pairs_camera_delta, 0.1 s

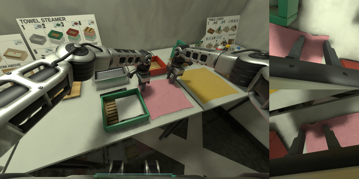R 255 -70 640, 0 66 75, 32 71 -63, 43. L 45 -20 596, 0 66 76, -32 -72 62, 44. Base. Head 0 49. Camera 451, 0 -66 -75

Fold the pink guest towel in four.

R: position x=+0 y=+1 z=+1 grip=-7 | L: position x=+0 y=+1 z=+1 rotation rx=-0.5 ry=+0.0 rz=+0.0 grip=-7 | base forward=+0 left=+0 turn_left=+0.0
